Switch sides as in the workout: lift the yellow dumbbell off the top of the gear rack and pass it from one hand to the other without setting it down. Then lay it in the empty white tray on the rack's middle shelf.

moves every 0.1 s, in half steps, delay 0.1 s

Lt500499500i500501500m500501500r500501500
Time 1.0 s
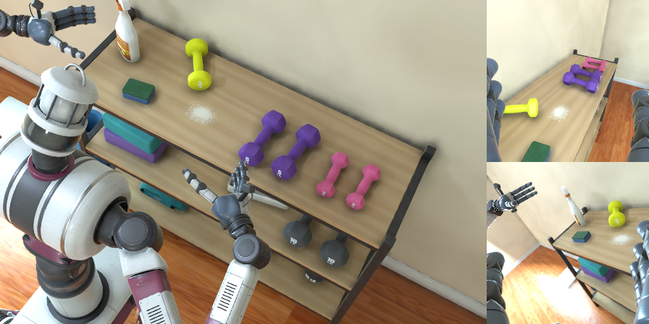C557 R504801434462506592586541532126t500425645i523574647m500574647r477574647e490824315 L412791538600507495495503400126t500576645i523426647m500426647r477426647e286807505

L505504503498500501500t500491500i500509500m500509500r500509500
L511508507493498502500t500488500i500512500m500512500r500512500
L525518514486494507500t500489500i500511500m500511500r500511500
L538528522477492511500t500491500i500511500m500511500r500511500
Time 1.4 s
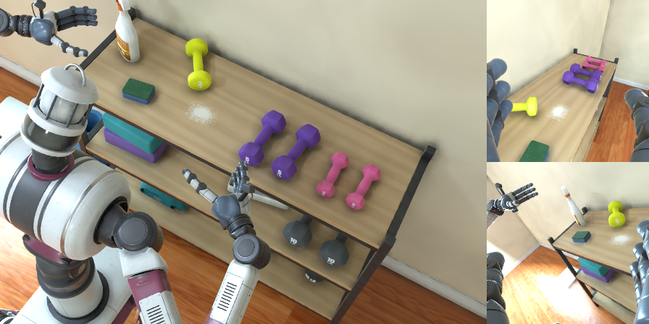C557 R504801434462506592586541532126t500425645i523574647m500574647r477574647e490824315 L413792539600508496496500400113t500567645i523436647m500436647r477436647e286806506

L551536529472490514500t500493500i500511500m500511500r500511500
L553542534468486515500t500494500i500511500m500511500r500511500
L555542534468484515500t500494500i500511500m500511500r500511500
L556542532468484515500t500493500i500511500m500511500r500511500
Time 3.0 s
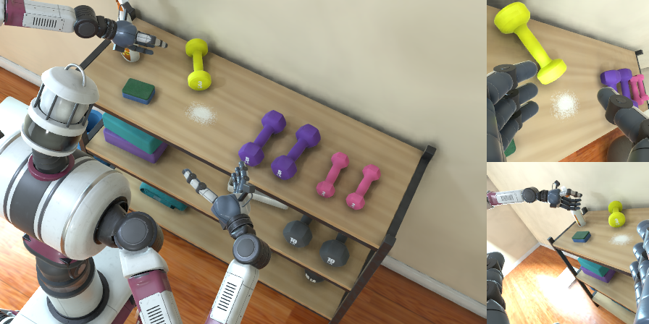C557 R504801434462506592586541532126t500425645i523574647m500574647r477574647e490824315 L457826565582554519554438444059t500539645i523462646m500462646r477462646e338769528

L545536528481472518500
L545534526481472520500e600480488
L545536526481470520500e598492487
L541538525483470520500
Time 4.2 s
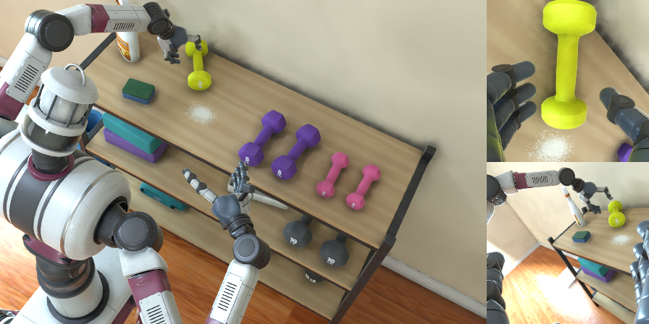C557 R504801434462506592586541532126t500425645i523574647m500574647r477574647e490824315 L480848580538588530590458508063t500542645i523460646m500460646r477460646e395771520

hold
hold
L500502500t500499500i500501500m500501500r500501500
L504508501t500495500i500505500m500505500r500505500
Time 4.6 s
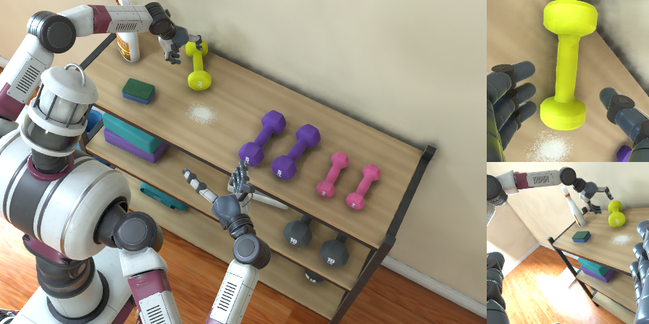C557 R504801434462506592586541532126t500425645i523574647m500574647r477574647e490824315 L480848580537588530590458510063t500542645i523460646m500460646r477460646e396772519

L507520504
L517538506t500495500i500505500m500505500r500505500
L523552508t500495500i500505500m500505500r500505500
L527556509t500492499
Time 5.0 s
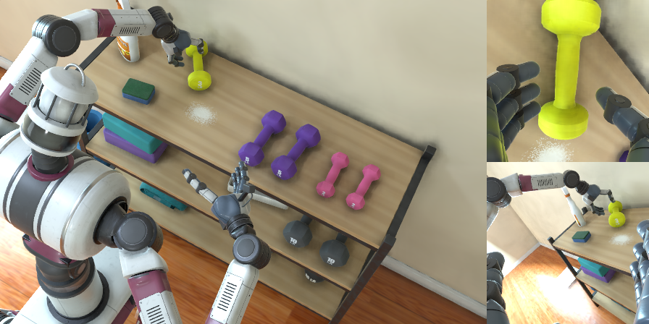C557 R504801434462506592586541532126t500425645i523574647m500574647r477574647e490824315 L483854581537588530590458509054t500537645i523465646m500465646r477465646e399775520

L524554510t500497500
L520546509t500495499i500503500m500503500r500503500
L515536506t500487497i500508499m500508499r500508499
L512526503t500497500i500501500m500501500r500501500
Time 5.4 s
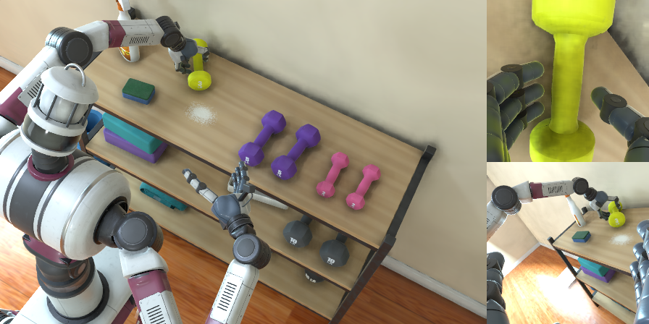C557 R504801434462506592586541532126t500425645i523574647m500574647r477574647e490824315 L487864583537588530590458510047t500533645i523468646m500468646r477468646e404787521

L510520502t500488497i500507499m500507499r500507499
Lt500503502i500500501m500500501r500500501
hold
L500500502t500506502
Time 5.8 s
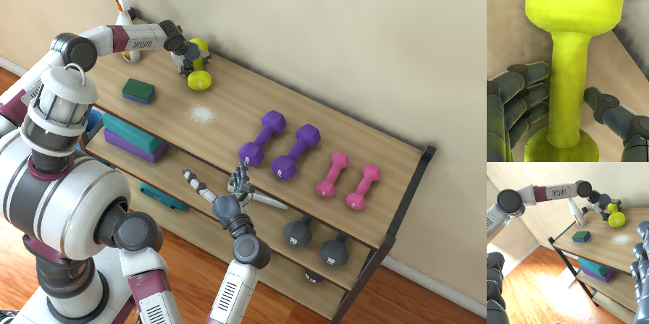C557 R504801434462506592586541532126t500425645i523574647m500574647r477574647e490824315 L489868583537588530590458509034t500525644i523473646m500473646r477473646e407791521

Lt500497501i500504500m500504500r500504500
Lt500495500i500506500m500506500r500506500
hold
Lt500494500i500506500m500506500r500506500
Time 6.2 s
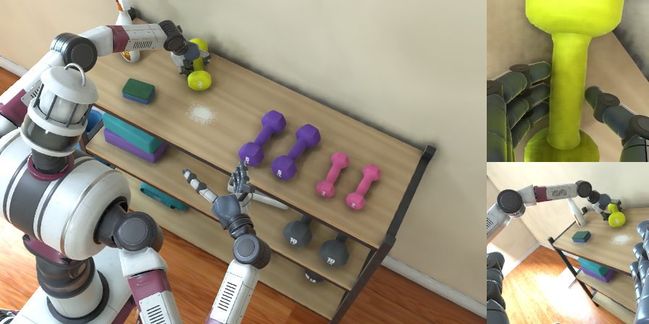C557 R504801434462506592586541532126t500425645i523574647m500574647r477574647e490824315 L489868584537588530590458509033t500526645i523475647m500475647r477475647e407792521

Lt500495500i500501500m500506500r500506500
Lt500499500m500501500r500506500
Lt500498499i500502499m500502499r500501499
Lt500487495i500509497m500508497r500506497
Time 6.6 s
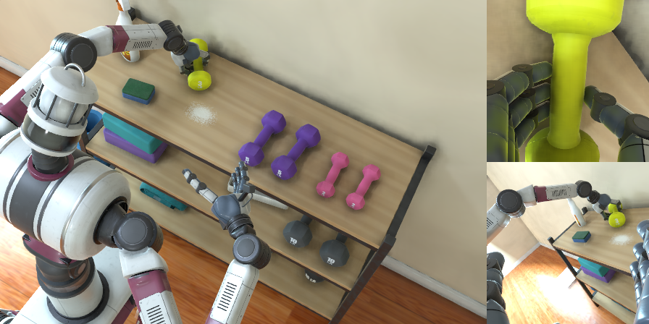C557 R504801434462506592586541532126t500425645i523574647m500574647r477574647e490824315 L489868584537588530590458509027t500523646i523477647m500478648r477480647e407792521

Lt500476489i500515495m500515495r500512495
Lt500468484i500519494m500519493r500517494
Lt500470485
Li500518494
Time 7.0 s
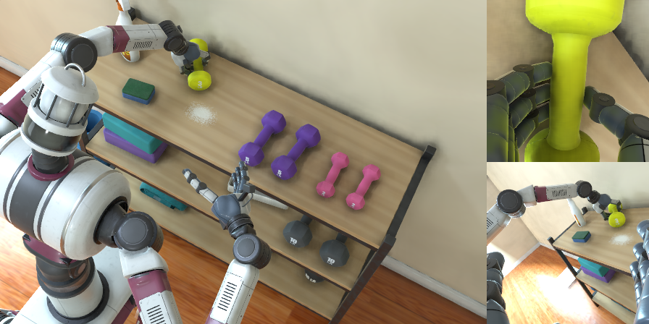C557 R504801434462506592586541532126t500425645i523574647m500574647r477574647e490824315 L489868584537588530590458510023t500521644i523478646m500479647r477482646e407792521

hold
L499496498
L499494498
hold
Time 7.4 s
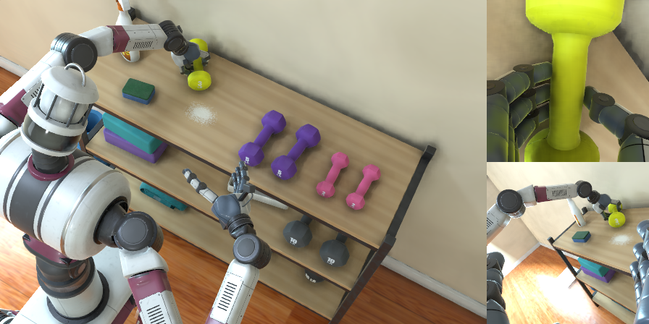C557 R504801435462506592586541532126t500425645i523574647m500574647r477574647e490824315 L489868584537588531590458510023t500521644i523478647m500479647r477482646e407792521

hold
R500502508496498501500t500508500i500492500m500492500r500492500 L499484498
R499506520491496502500t500512500i500488500m500488500r500488500 L499470496500502500500
R500512543484490504500i500489500m500489500r500489500 L498444491502506500500
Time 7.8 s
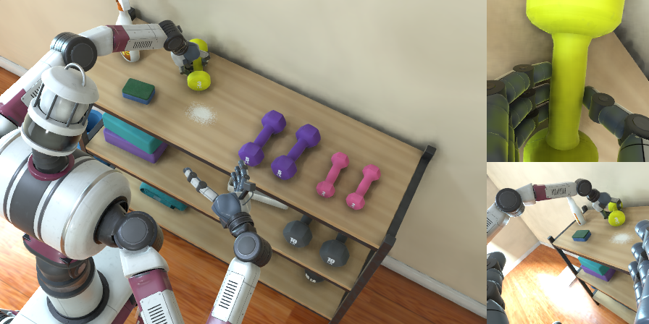C557 R504802436461508592585542532123t500428646i523569647m500569647r477569647e491823315 L489868583537588530591459510023t500520644i523478647m500479647r477481647e407791521

R499516562478488507500t500509499i500490499m500490499r500490499 L494426482505512503500e480446497
R498522576473486508500t500507499i500489499m500489499r500489499 L489412460509520506500
R497528586470484511500t500506500i500489500m500489500r500489500 L484420438510528511500
R496534592470486513500t500506500i500488500m500488500r500488500 L483438420512534511500
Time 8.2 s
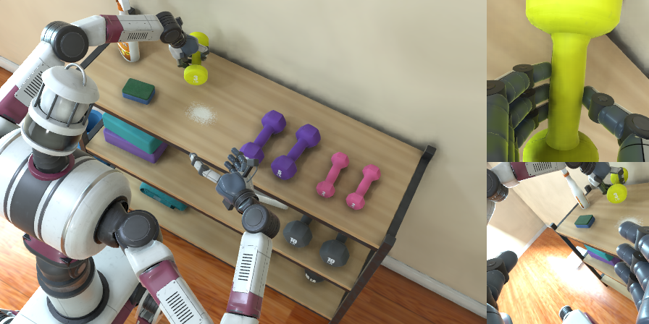C557 R503806450452521585579551532098t500439645i523555646m500555646r477555646e508813323 L487854578538588530592461498023t500520644i523478647m500478647r477481647e403780519

R495538594469488515500t500507500i500487500m500487500r500487500 L479462408511536513500
R493540597471490518500t500508500i500488500m500488500r500488500 L476476404511536513500e473428467
R489542596472492520500t500509500i500488500m500488500r500488500 L477478402511536513500e476436465
R487548594474496522500t500510500i500495500m500495500r500495500 L475482399511536513500e484444463
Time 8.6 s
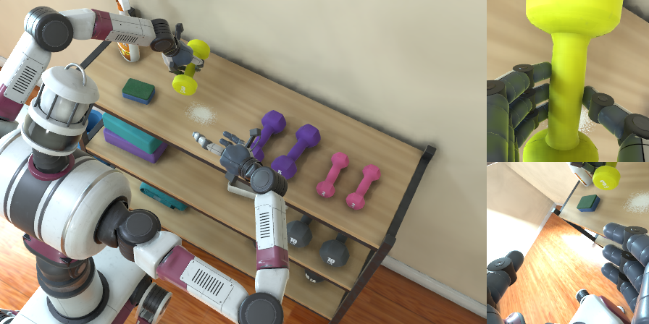C557 R502814470440532574569567527077t500446645i523541647m500541647r477541647e531807345 L483847559537589528591471471023t500520644i523478647m500479647r477481647e397763513

R488550592475500525500t500510500i500495500m500495500r500495500 L475484399511536513500e487448460
R486552591477502527500t500511500i500496500m500496500r500496500 L476484397511536513500e489450454
R482556588478504530500t500510500 L476486397511534513500e493456453
R483560584480508530500t500502500i500499500m500499500r500499500 L479490408512532511500
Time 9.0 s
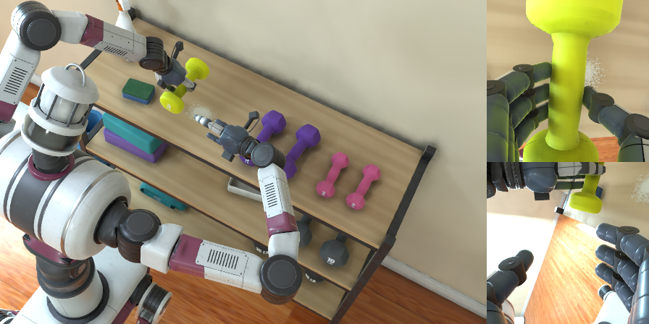C557 R499823487433532567556581517063t500455645i523536647m500536647r477536647e543811369 L479845540536589526584481449023t500520644i523478647m500479647r477481647e394751503

R483558578482510531500t500507499i500494499m500494499r500494499 L482490421508528508500
R481554567487512530500t500503500i500499500m500499500r500499500 L485492443506520508500
R484550558489512526500t500505500 L490492467503512505500
R490536541491512518500t500508499i500498500m500498500r500498500 L496492484501506502500
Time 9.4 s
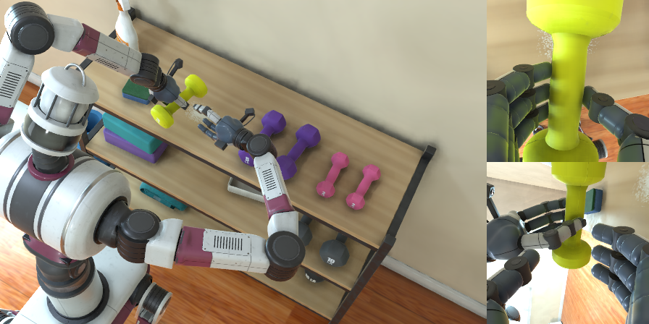C557 R495835504430525567537593503052t500462645i523531646m500531646r477531646e546817387 L476845524535590526573491432023t500520644i523478647m500479647r477481647e394744494

R492522525495508511500t500503500i500501500m500501500r500501500
R496508509t500501500
L499492498
R500500498
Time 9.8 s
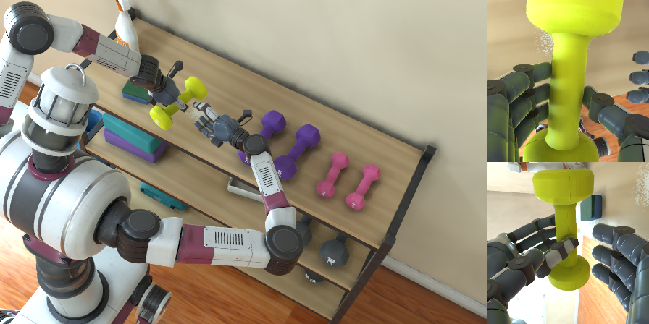C557 R493841511431521569527596497048t500466645i523532646m500532646r477532646e546821392 L475845522535590525571492430023t500520644i523478647m500479647r477481647e394743493

hold
hold
hold
hold
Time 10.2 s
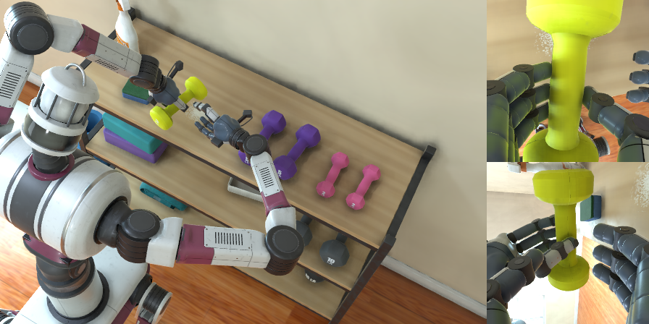C557 R494841511431522569527596497049t500466645i523533646m500533646r477533646e546821392 L475845522535590525571492430023t500520644i523478647m500479647r477481647e394743493

R499498498 L499494498
hold
Lt500472487i500520493m500520493
hold
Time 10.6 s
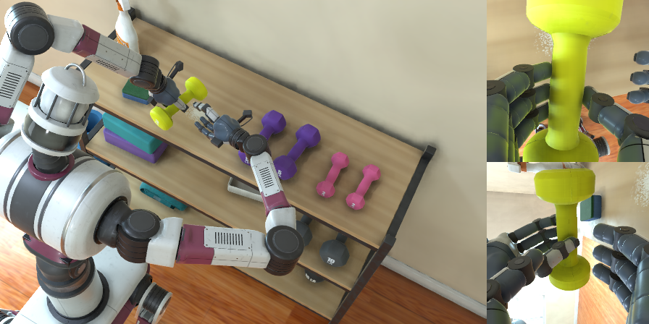C557 R494841511431522569527596497049t500466645i523533646m500533646r477533646e546821392 L475845522535590525571492430023t500520644i523478647m500479647r477481647e394744493

hold
R488502507498502501500t500501500i500499500m500499500r500499500
R473506516497502503500
R456510535497502503500
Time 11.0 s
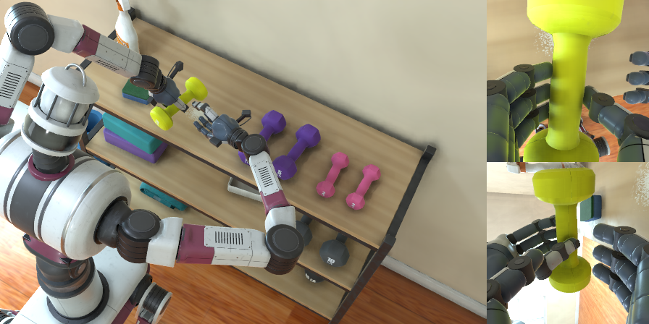C557 R492841512432522570527596496049t500466645i523532646m500532646r477532646e546821393 L475845522535590525571492430023t500520645i523479647m500479647r477481647e394744493

R447514547497502503500t500502500i500498500m500498500r500498500e496514559
R451514548t500506499i500498500m500498500r500498500
R460512537t500504500i500497500m500497500r500497500
R471506528t500507499i500497500m500497500r500497500
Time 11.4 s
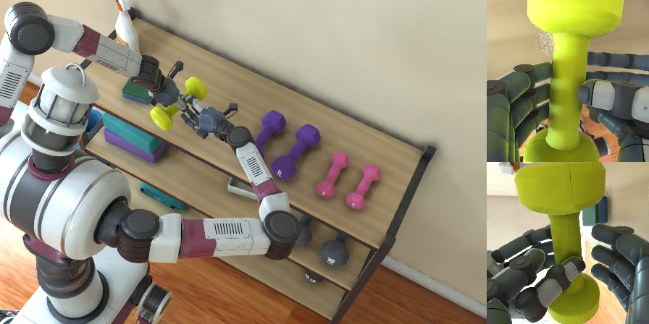C557 R482844521432521570525597495044t500469645i523531646m500531646r477531646e545823403 L475845522535590525571492430023t500520645i523479647m500479647r477481647e394744493

R477506519t500515496i500492499m500492499r500492499
R487502509t500504499i500498500m500498500r500498500
Rt500497501
R500500498t500492502
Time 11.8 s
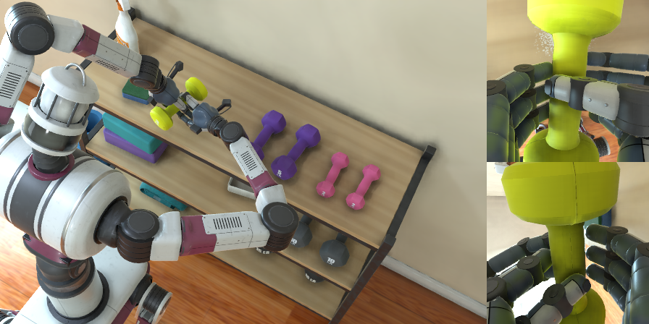C557 R478845525432521570525597494032t500477643i523526646m500526646r477526646e544823409 L475845522535590525571492430023t500520645i523479647m500479647r477482647e394744493

Rt500496501i500497500m500497500r500497500
Ri500496500m500496500r500496500
R498498500i500496500m500496500r500496500
Ri500496500m500496500r500496500
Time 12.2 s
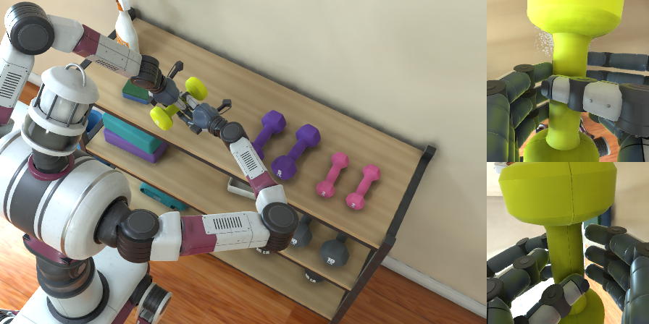C557 R478845525432521570525597494035t500472645i523524646m500524646r477524646e544823409 L475845522535590525571492430023t500520645i523479647m500479647r477482647e394744493

Ri500496500m500496500r500496500
Ri500496500m500496500r500496500
Ri500496500m500496500r500496500
Ri500496500m500496500r500501500
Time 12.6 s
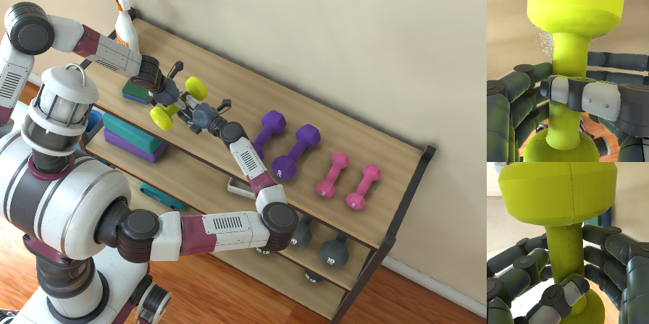C557 R478845525432522570525597494031t500472645i523520646m500521646r477521646e544823409 L475845522535590525571492430023t500520645i523479647m500479647r477482647e394744493

Ri500501500m500501500r500501500
Rt500508498i500497499m500497499r500496499
Rt500518494i500492497m500491497r500490497 L499492498
Rt500528489i500485495m500485495r500484495
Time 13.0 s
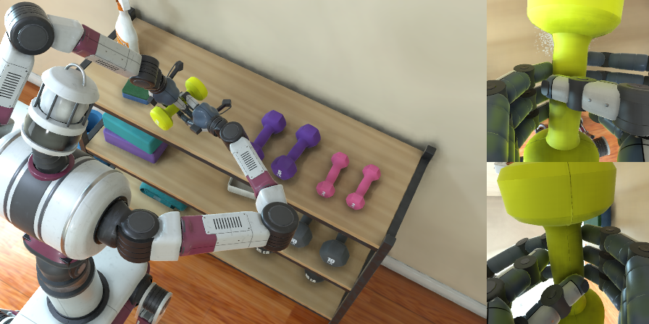C557 R478845525432522570525597494028t500474644i523519646m500520646r477520646e544823409 L475845522535590525571492430023t500520645i523479647m500479647r477482647e394744493

Rt500527488i500485494m500485494r500484494
Rt500527488i500484494m500483494r500483494
Ri500483494
hold
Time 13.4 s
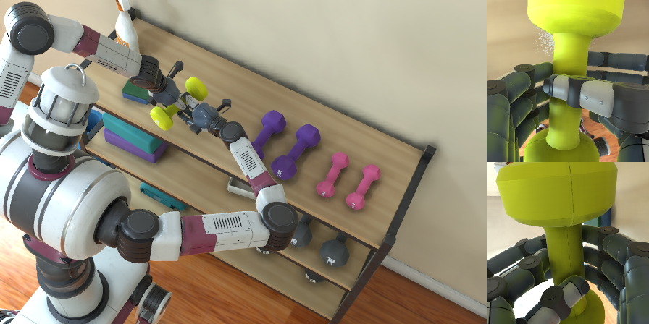C557 R478845525432522570525597494023t500478643i523518646m500518646r477518646e544823409 L475845522535590525571492430023t500521645i523479647m500479647r477482647e394743493

hold
L498500500t500485494i500509497m500510497r500508497
Lt500499500i500501500m500501500r500501500
Lt500501500i500498500m500498500r500498500
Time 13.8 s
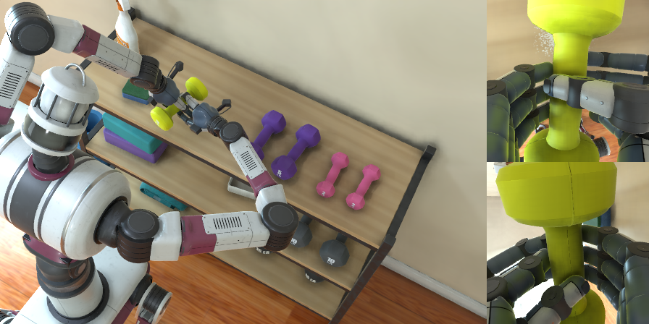C557 R478845525432522570525597494022t500478643i523518646m500518646r477518646e544823409 L476845522535590525571492430024t500521645i523479647m500479647r477482647e394744493

Lt500502500i500497500m500497500r500497500
L499496498t500503500i500496500m500496500r500496500
Rt500524489m500481493r500481493 Lt500506499i500494499m500493499r500492499
Lt500507499m500495499r500492499
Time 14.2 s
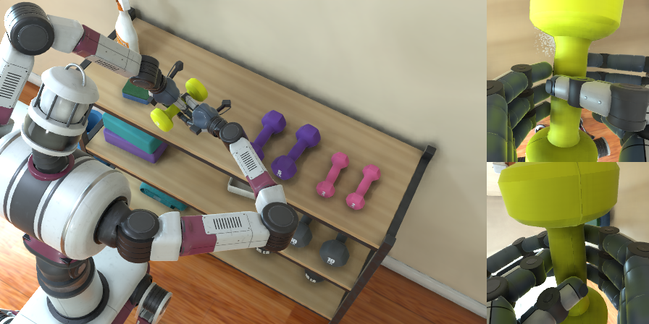C557 R478846525432522570525597494022t500480643i523519647m500520647r477520647e544824409 L475845522535590526571492430030t500525645i523476647m500476647r477478647e394743493

Ri500480493m500479492r500478492 Lt500504500i500497500r500495500
Lt500502500i500499500m500499500
hold
Rt500522491i500480492 L497494497t500504500i500496500m500496500r500497500
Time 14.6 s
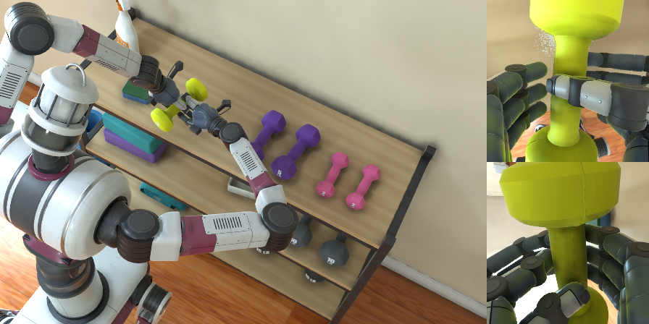C557 R478846525432521570525597495022t500481642i523520647m500520647r477521647e544824409 L475845522535590525571492430040t500530645i523472647m500472646r477471647e394743493

L491482494
L486464488i500497500m500497500e471484499
L481450485e459478498
L474440479496504501500e445478507
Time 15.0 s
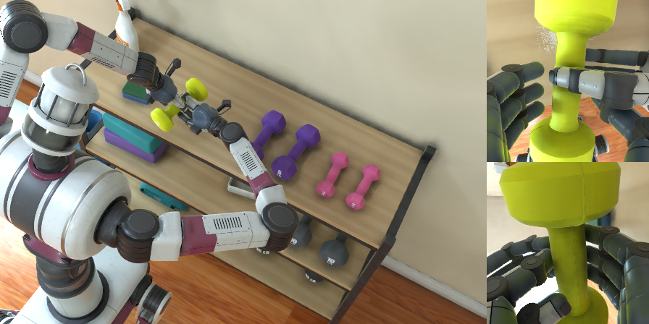C557 R478846525432521570525597495022t500481643i523520647m500520647r477521647e544824409 L474840520535590526571492430047t500533645i523468647m500468647r477468647e391741493

L467428475490510500500e424484525
R498498493500502500500 L465432473484516498500e414498549
R494502484504504499500 L469446474478522499500
R490510467509508498500 L475462475471526499500
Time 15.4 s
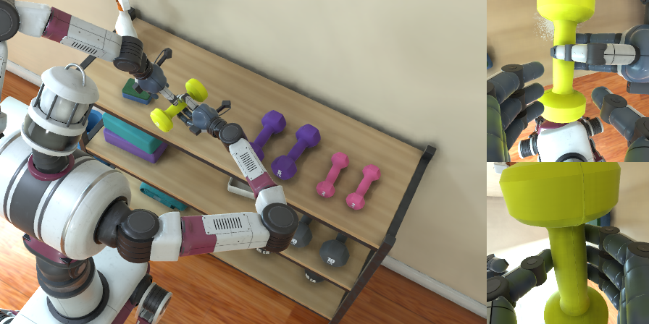C557 R478846524432521570525597495022t500481643i523520647m500520647r477521647e544824409 L468828516537591518567487427047t500533645i523468647m500468647r477468647e376738497

R485524445514514495500 L479472478471528499500
R481534427516522494500 L481478479471528499500
R478540412520526495500 L483484477471526499500
R482544405519528497500e478566396 L487490478471526499500
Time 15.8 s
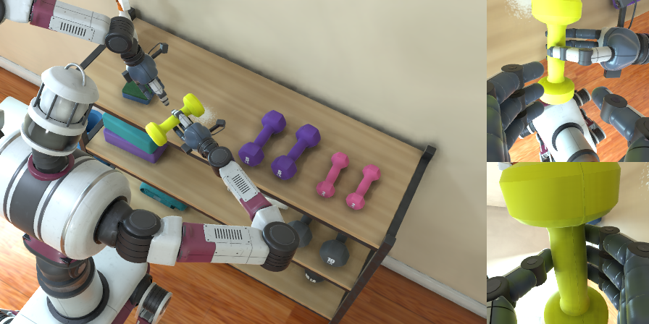C557 R475852512443515581529596502022t500481643i523520647m500520647r477521647e544828398 L463820510539592489550469419047t500533645i523468647m500468647r477468647e364746511

R491552403517530498500e472556394 L489494479474526498500
R501550405516532500500t500521491m500479491r500477490 L489494479474526498500
R506552407514534501500 L487496476471526499500
R518556410511534505500 L490500475471526499500
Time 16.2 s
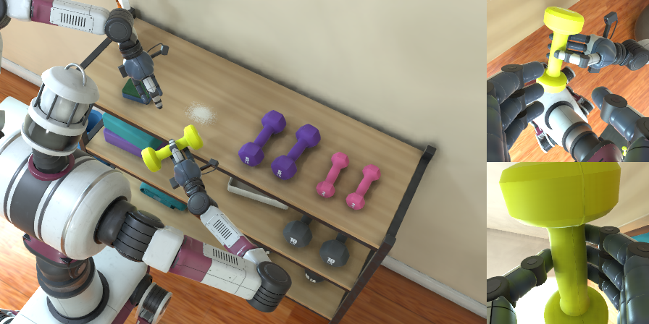C557 R475864492464505593532595507022t500481643i523519647m500520647r477521647e539840376 L460819505535587465534453418047t500533645i523468647m500468647r477468647e361756521

R533558417506536508500 L493502480474526498500
R545556425503536511500 L494502482478522499500
R558554434499534514500 L496502484484516498500
R565550446496532517500 L497502489490508500500
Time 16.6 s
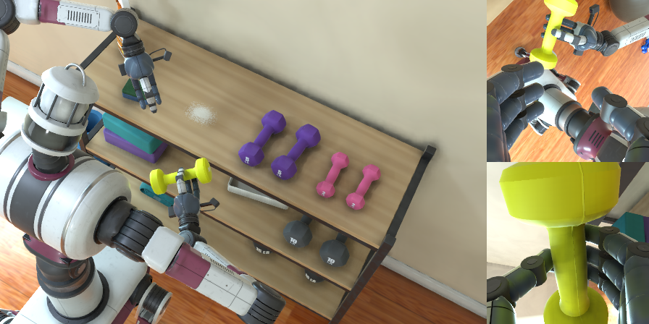C557 R483876475490500599527596503022t500481643i523519647m500520647r477521647e534841363 L458819500529578445519439423047t500533645i523468647m500468647r477468647e362766528

R565542460493528519500
R556532473492522515500
R541520483495514511500
R523510491496508507500
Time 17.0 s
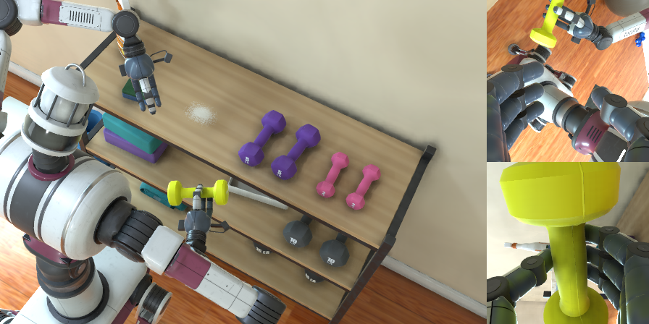C557 R495884467507503600518598496022t500481643i523519647m500520647r477521647e534837359 L458819499527576442518436425047t500533645i523468647m500468647r477468647e363768529

R509502498t500520492i500479491r500478491
hold
R500496500
hold
